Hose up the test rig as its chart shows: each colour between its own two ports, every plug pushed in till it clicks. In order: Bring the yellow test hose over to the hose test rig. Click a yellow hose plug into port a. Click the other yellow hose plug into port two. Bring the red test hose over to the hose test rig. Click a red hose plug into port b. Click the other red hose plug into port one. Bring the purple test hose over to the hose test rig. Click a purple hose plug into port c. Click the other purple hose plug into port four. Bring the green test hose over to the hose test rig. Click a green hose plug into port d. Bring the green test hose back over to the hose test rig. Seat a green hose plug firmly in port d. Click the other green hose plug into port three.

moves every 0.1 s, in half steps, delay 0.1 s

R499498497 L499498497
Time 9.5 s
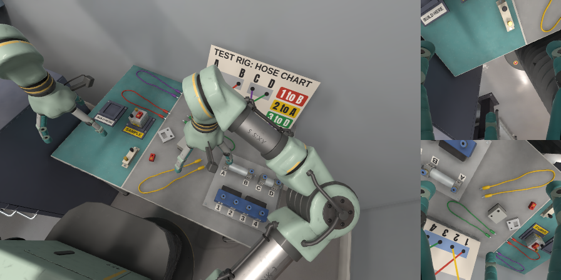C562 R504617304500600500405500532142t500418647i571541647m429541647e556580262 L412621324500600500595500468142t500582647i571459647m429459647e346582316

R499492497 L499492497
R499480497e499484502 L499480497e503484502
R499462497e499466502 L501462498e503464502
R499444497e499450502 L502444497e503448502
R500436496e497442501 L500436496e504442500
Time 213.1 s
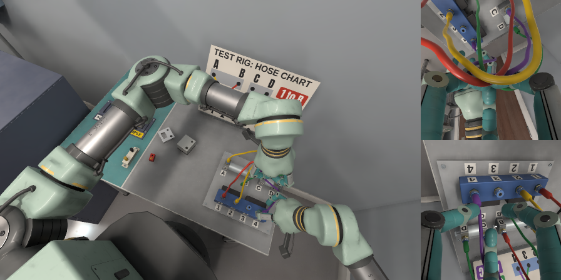C562 R561652270477595523437468571036t500474646i522512647m477514645e599604191 L553618288531594487538500593000t500507635i508496630m494494635e474578328

R614482562513456517500 L516490505
R608486568516456515500m493500502 L519488507
R595492567515458514500t500498500i502501500 L524486508
R564500557514466511500t500490500i510506500m494503501 L528486508
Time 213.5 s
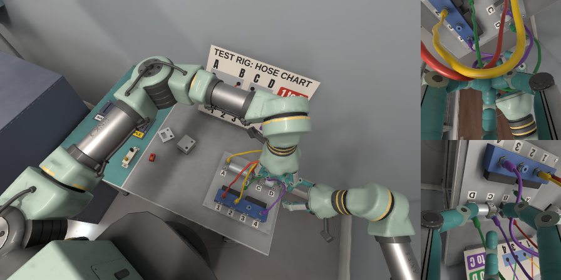C562 R581649280461590521425456550041t500473646i522513647m472516646e598601198 L557617289531594487538500593000t500507635i507496630m494494635e476577326

R529504544510476506500t500487500i513507500m494504500 L532484509
R500506531507488504500t500489500 L537482509
R484504518 L540480508
R483504508 L540480508
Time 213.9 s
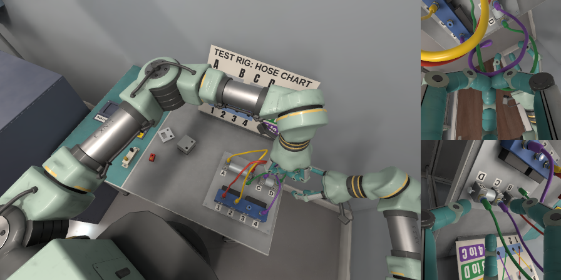C562 R589649289452586519421449533061t500461647i533519647m466519647e595599210 L563615291531594487538500593000t500507635i507496630m494494635e480575323

R486500503501500498500 L541480509
R493498500 L540482511
L540482511
L536484511
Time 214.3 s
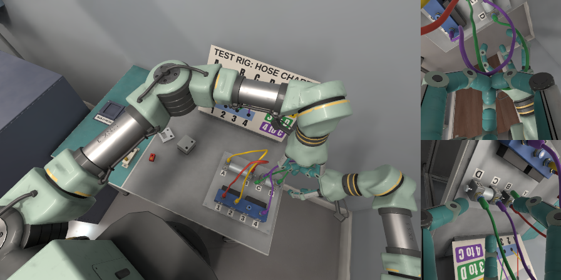C562 R587650290452586520421448533065t500460647i535520647m465520647e595600211 L571612292531594487538500593000t500507635i507496630m494494635e486572317

L532484509
L526486507
L522486507
L517488506
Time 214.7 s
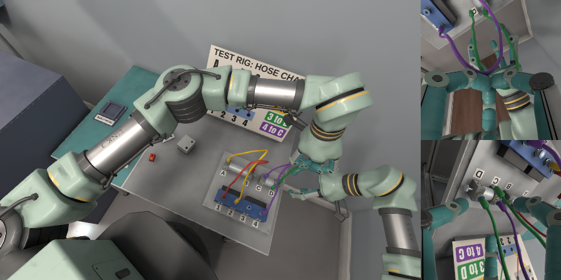C562 R588650290452586520421448533065t500460647i535520647m465520647e595600211 L578609294531594487538500593000t500507635i507496630m494494635e491570312

L511490505
L508492503
L503494502
hold
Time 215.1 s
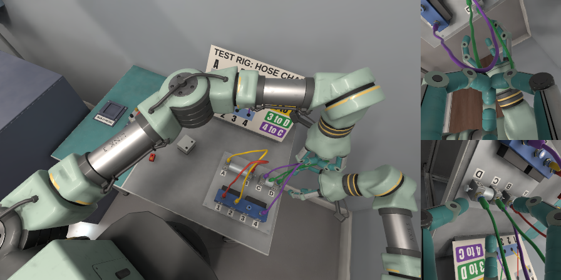C562 R588650290452586520421448533065t500460647i535520647m465520647e595600211 L581608295531594487538500593000t500507635i508496630m494494635e494569309

hold
hold
hold
hold
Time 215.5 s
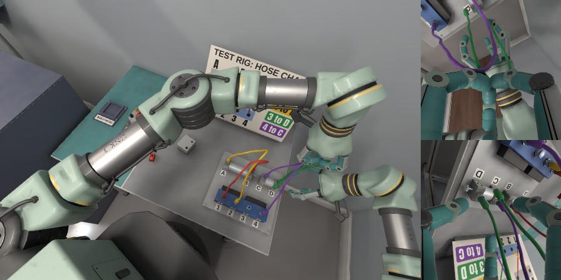C562 R587650290452586520421448533065t500460647i535520647m465520647e595600211 L582608296531594487538500593000t500507635i508496630m494494635e494569308

hold
L494498498500502500500
hold
hold
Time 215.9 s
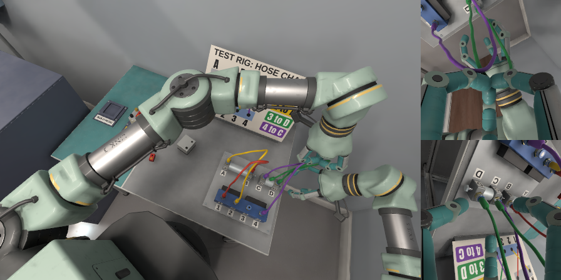C562 R587650290452586520421448533065t500460647i535520647m465520647e595600211 L582608296531594487538500593000t500507635i508496630m494494635e494569308

hold
hold
hold
hold
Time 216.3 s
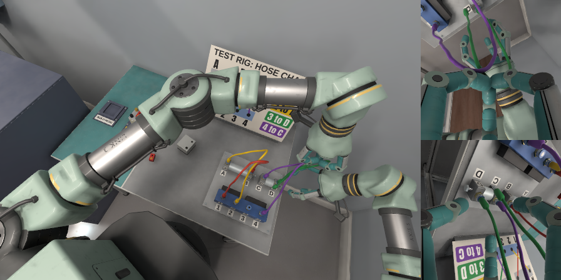C562 R587650290452586520421448533065t500460647i535520647m465520647e595600211 L581608296531594487538500592000t500507635i508496630m494494635e494569308

hold
hold
hold
hold
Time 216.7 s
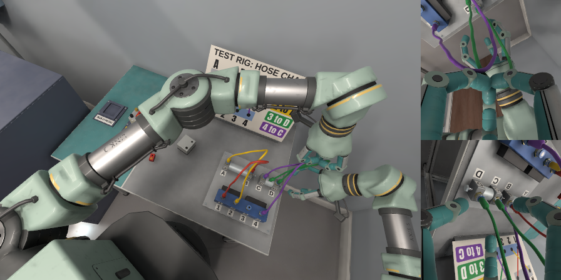C562 R587650290452586520421448533065t500460647i535520647m465520647e595600211 L581608296531594487538500592000t500507635i508496630m494494635e494569308

hold
hold
hold
hold
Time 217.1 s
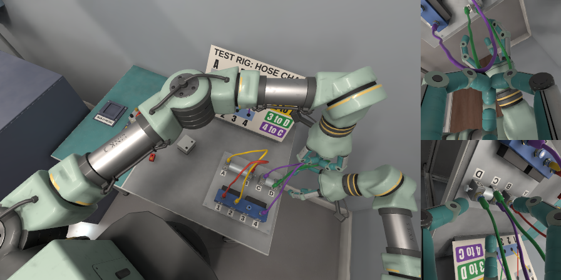C562 R587650290452586520421448533065t500460647i535520647m465520647e595600211 L581608296531594487538500592000t500507635i508496630m494494635e494569308

hold
hold
hold
hold
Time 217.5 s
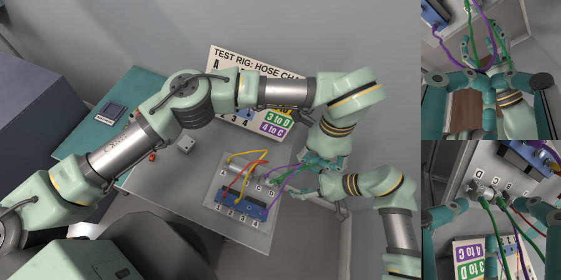C562 R587650290452586520421448533065t500460647i535520647m465520647e595600211 L581608296531594487538500592000t500507635i508496630m494494635e494569308

hold
hold
hold
hold
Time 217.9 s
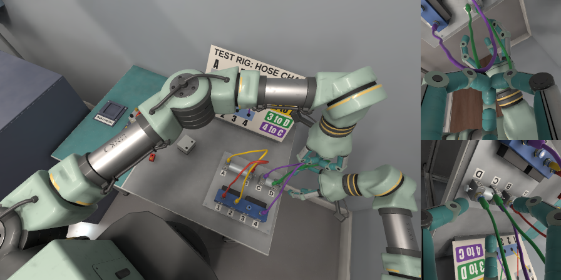C562 R587650290452586520421448533065t500460647i535520647m465520647e595600211 L581608296531594487538500592000t500507635i508496630m494494635e494569308

hold
R489502503t500502500i497499500m502499500
R480508506i496498499m503498499
R464518515t500507499i491495498m509495498
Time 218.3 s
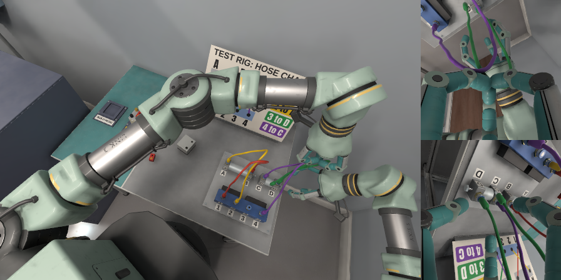C562 R587650291452586520421448533065t500460647i535520647m465520647e595600211 L581608296531594487538500592000t500507635i508496630m494494635e494569308

R452526520t500502500i498499500m502499500
R449534520t500507499i493496499m507496499
R452536517t500500501i502501501m498501501
R461538513
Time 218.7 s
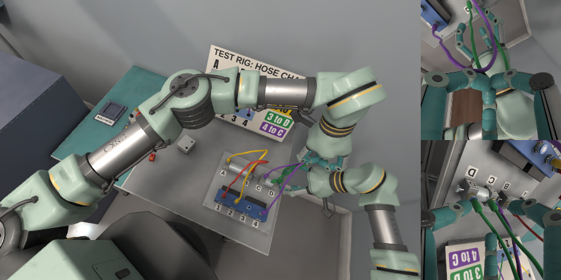C562 R581655294452586520421448533053t500465646i530517646m471517646e593604213 L581608296531594487538500592000t500507635i508496630m494494635e494569308

R468538510m495502502
R477532507m495502502
R482524505m494502502
R486516503t500504500i497498500m499499502
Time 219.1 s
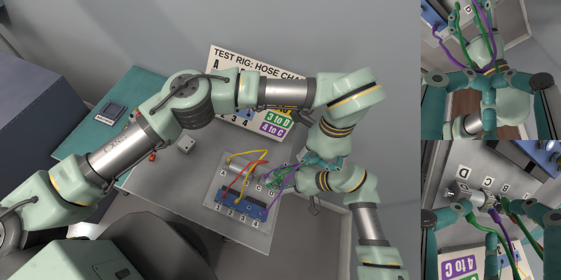C562 R576661296452585520421448533053t500465647i531518647m472517645e592608214 L581608296531594487538500592000t500507635i508496630m494494635e494569308

Rt500505499i496498499m501499501
Rt500503500i497499500m499500502
Rt500505499i495497499m501498501
Rt500508498i491495498m505496500
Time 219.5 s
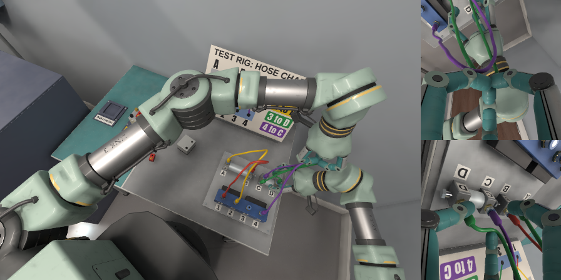C562 R575662296452585521421448533046t500469647i528516646m476516644e592609214 L581608296531594487538500592000t500507635i508496630m494494635e494569308

Rt500503500i497498501m499499503
Rt500503499i497498499m499498501
Rt500498501i502501501m495500503
Rt500502500i498499500m497499503
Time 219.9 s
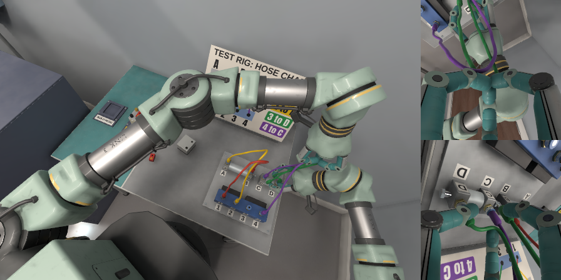C562 R575662297452585521421448532036t500474646i523513646m480514643e592609215 L581608296531594487538500592000t500507635i508496630m494494635e494569308

Rt500502501m498499503
Ri498499501
Rm498498503
Rt500503499i496498499m499498501
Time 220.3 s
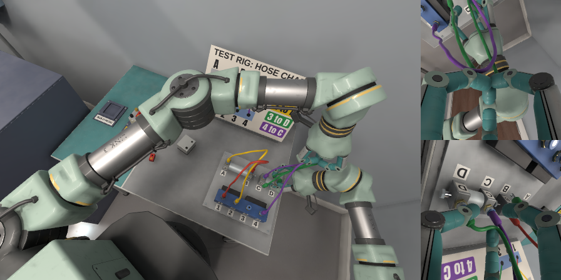C562 R575662297452585520421448532033t500476646i522513646m481514644e592609215 L581608296531594487538500592000t500507635i508496630m494494635e494569308

Rt500499500i499500500m497499503
Rt500503499i496498498m498499501
Rt500506498i493495497m503496500
Rt500501501i500499501m499498503
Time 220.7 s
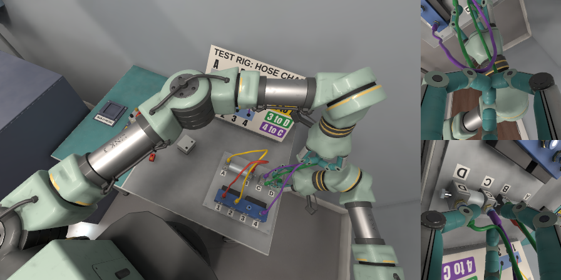C562 R575662297452585520421448532030t500476646i519512646m482513644e592609215 L581608296531594487538500592000t500507635i508496630m494494635e494569308

Rt500499501
Rt500499501i501501501m496499503
Rt500506498i493496497m502496499
Rt500502499i497499499m498498501
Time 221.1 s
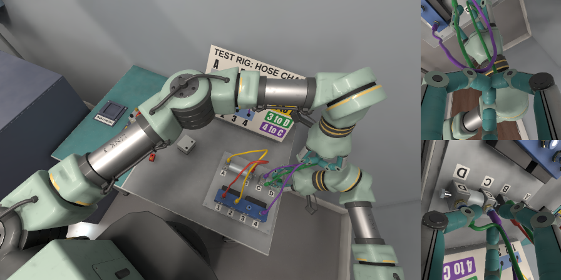C562 R574662297452585520421448532026t500478646i518510647m484512644e592609215 L581608296531594487538500592000t500507635i508496630m494494635e494569308

Rt500506498i492496497m504495499
Rt500497501i503502502m493501503
Rt500502499i497499499m499498501
Rt500497501i503502502m493501503
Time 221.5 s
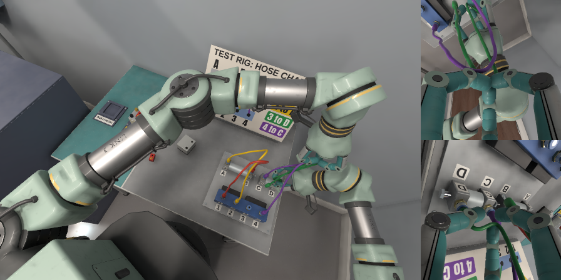C562 R574662297452585520421448532016t500483645i512507644m487511643e592609215 L581608296531594487538500592000t500507635i508496630m494494635e494569308

Rt500503500i497498499m500497501
Rt500500502i501500502m493501504
Rt500502501i498499501m493501503
Rt500503501i498499501
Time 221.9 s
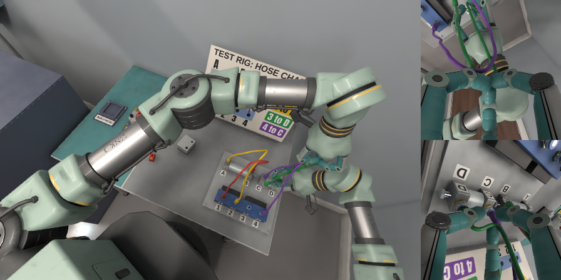C562 R574662297452585520421448532018t500483646i513507645m485512643e592609215 L581608296531594487538500592000t500507635i508496630m494494635e494569308

Rt500505500i496498500
Rt500505500i496498500
Rt500505500i496498500m495500502
Rt500505500i496498500
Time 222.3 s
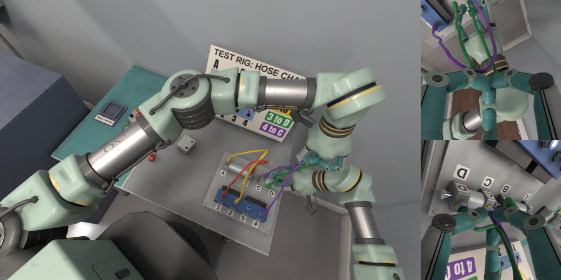C562 R575662297452585520421448533015t500487647i510506646m482513644e592609215 L581608295531594487538500592000t500507635i508496630m494494635e494569308

Rt500505500i496497500
Rt500505500i496497500m495500502
Rt500505500i496497500
Rt500506499i495497499
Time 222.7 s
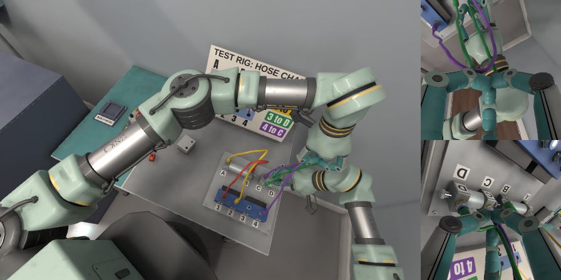C562 R575662297452585520421448533010t500492647i507504647m481513644e592609215 L581608296531594487538500592000t500507635i508496630m494494635e494569308

Rt500507499i494496499m495500502
Rt500506497i493495496m501497501
Rt500506498i495495498m498499502
R497498498t500505498m502498501
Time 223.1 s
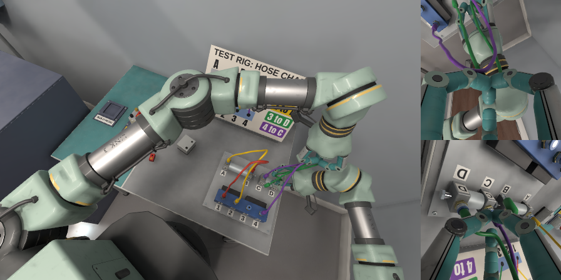C562 R574663296452585520421448533010t500495648i505506649m478513646e592609215 L581608296531594487539500592000t500507635i508496630m494494635e494569308

R498490492499502497500m503499501 L492500497
R499484483498504496500m503498500 L488502497
R502480463494508494500t500505498i495494497m504498500 L479506496
R504480441492514490500m504497500 L470508495
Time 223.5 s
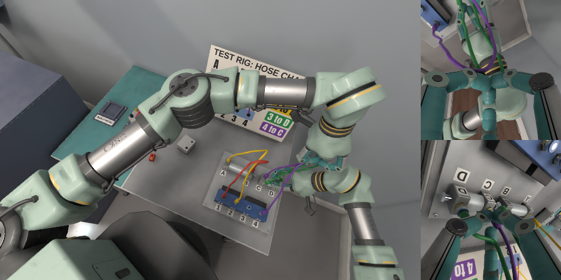C562 R574662295453586520421449534008t500495649i505506649m480511647e592609213 L581608295531594487538500592000t500507635i508496630m494494635e494569309

R506482419491520487500m505498500 L463512495
R507484403492522486500m506497499 L460514492
R501484397491522485500t500508496i492492495m508497497 L459516491
R494486397490524486500t500513493i485489490m512493493 L458516488
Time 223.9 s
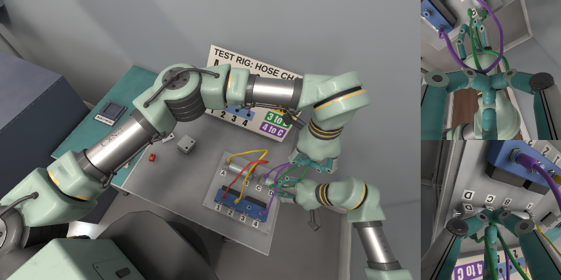C562 R576660283461590520422457544007t500495649i505506649m481511648e597607200 L576610295531594487538500592000t500507635i508496630m494494635e489570314

R479490406490524486500t500517490i480485485m516490491 L459516491
R463492413489524488500t500517490i479484484m515490491 L458514495
R443492422490524489500 L457512494m514511488
R426488425492524490500 L454506490m514512487
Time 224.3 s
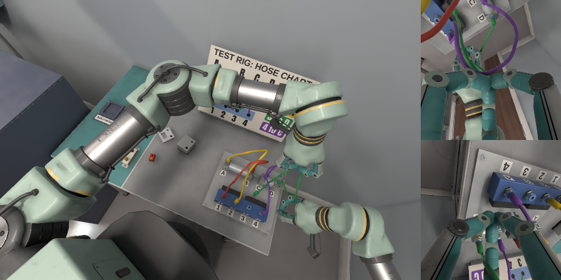C562 R574659268473594518425467557002t500498647i502508648m486509644e599605186 L569614293531594487538500592000t500507635i508496630m495493635e484573319

R412486437495526492500i482482485 L452504486i493503495m514513487
R400484452500526496500 L452502482
R396486474505526496500 L452502482
R399486495509522496500 L452504482t500491493i492503495
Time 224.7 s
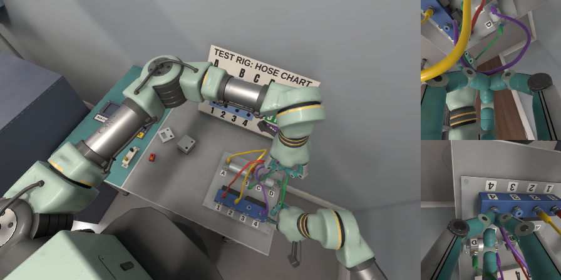C562 R562660262479597513433476570008t500499647i501509648m476510645e599605187 L562618293531594487538501592000t500505633i508496630m497492636e479575324

R436496542509518496500m509495496e489516566 L460508489
R468502577504512500500 L470516502
R496506585 L482516510
R505508571 L487510506
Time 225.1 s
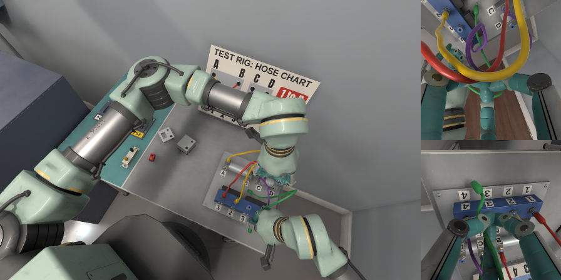C562 R549658264483597519441475577000t500498647i502508648m490504642e597607196 L554618289531594487539499592000t500503632i510498631m499494633e474577327

R505506541
R499504516 Lm510512489
hold
hold
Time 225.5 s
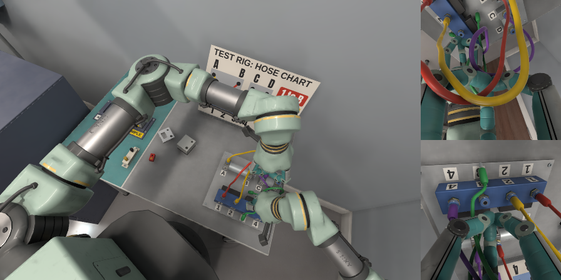C562 R550660275482597519442474577000t500498647i502508648m491504642e596608203 L553620291531594487538500592000t500504632i510498631m499493634e473578328

hold
hold
hold
R498498499
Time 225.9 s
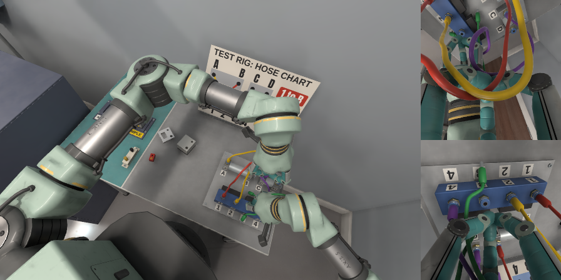C562 R550660274482597519442474577000t500498647i502508648m491504642e596608203 L553620290531594487538500592000t500504632i510498631m499493634e473578328

hold
hold
R499496497 L498496496
hold
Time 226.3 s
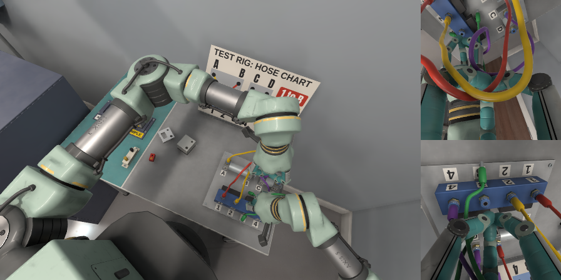C562 R550660274482597519442474577000t500498647i502508648m491504642e596608203 L553620290531594487538500592000t500504632i510498631m499493634e473578328

hold
hold
R502494494m508497496
R506488490t500505495i491487491m504499499
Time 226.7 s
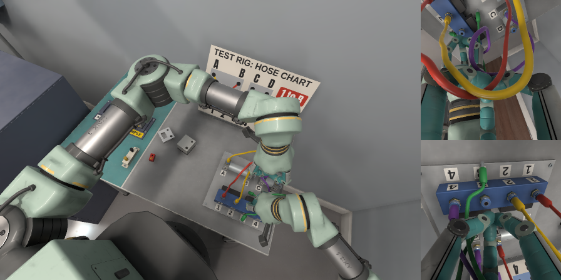C562 R550660274482597519442474577000t500498647i502508648m491504642e596608203 L553620290531594487538500592000t500504632i510498631m499493634e473578328

R514476478t500490499i508497497m494505503
R523468472t500481500i520508500m487509504
R540462473502494501500t500480500i519507499 L500498500
R561462486504486505500t500484500i515507500 L502496501
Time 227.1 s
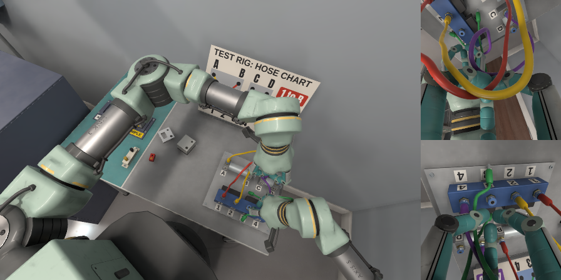C562 R553656270482597519441474577016t500486647i512509647m484509645e597606199 L553620290531594487538500592000t500504632i510498631m499493634e473578328

R585466511506474509500 L505494503
R601474535509464515500m498501501 L508494503
R611480556513458517500 L511492502
R613484564517456518500m497500500 L514492504
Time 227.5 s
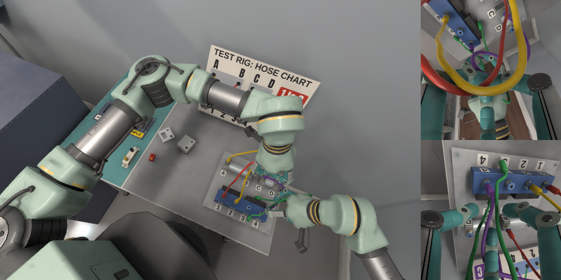C562 R569651273472594519432467565035t500474646i522513646m479514646e599602193 L555619290531594487539500592000t500504632i510498631m499493634e474578328

R606486569520456517500 L518488505
R592490567521460516500t500498500i502500500m491499501 L523486505
R557498560516468512500t500490500i509505500m487505500 L530482505
R523502545512478507500t500485500i512507500m488507500 L533480507
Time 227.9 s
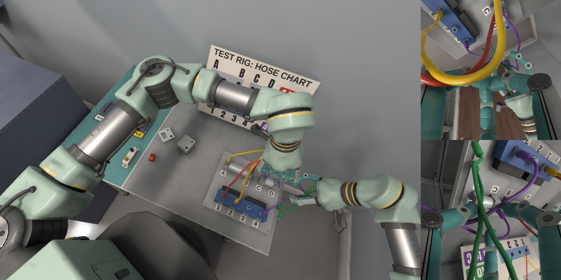C562 R587649285456588520422452541039t500473646i523514646m475513647e597600202 L559618291531594487539500592000t500504632i510498631m499493634e476576326

R497504531508488503500t500488500 L536480506m508511489
R484504518t500494500i506503500 L538478507
R482502510 L541478509
L543478511
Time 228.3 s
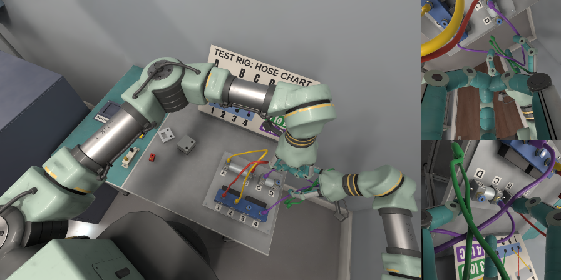C562 R587651291452586520421448533065t500459646i534520646m465520646e595600211 L566614293531594487539500592000t500504632i510498631m499493633e482574322

R493498500 L541480509
L540480508
L535482508
L530484505
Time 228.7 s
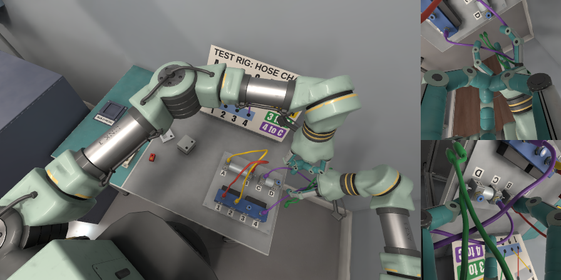C562 R587651291453586520421448533065t500459646i535520647m465520646e595600211 L575611295531594487539501592000t500504632i510497631m499493633e488571316

L524486503
L521488504
L517488503
L512490503
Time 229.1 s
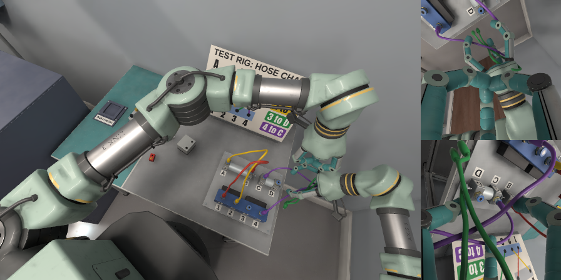C562 R587651291453586520421449533065t500459646i535520647m465520646e595600211 L580609295531594487539500592000t500504632i510497631m499493633e492569311

L506490502
L503494502
L500494500
hold
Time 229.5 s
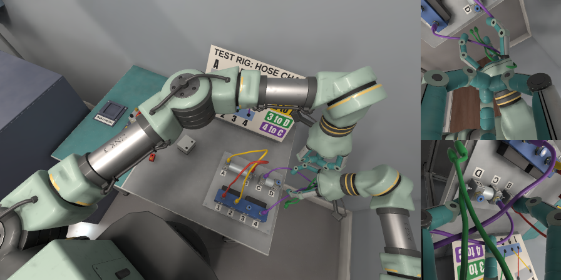C562 R587651291453586520421449533065t500459646i535520647m465520646e595600211 L582608296531594487539500592000t500504632i510497631m499493633e494568308

hold
hold
hold
hold
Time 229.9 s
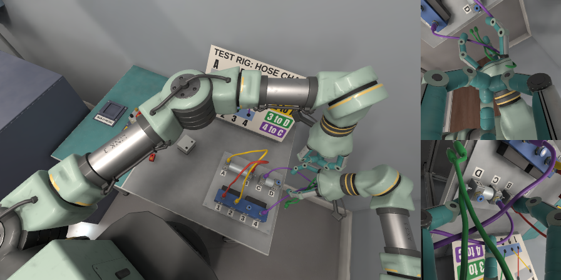C562 R587651291453586520421449533065t500459646i535520647m465520646e595600211 L582608296531594487539500592000t500504632i510497631m499493633e495568308

R494496501 L494498501
hold
hold
hold
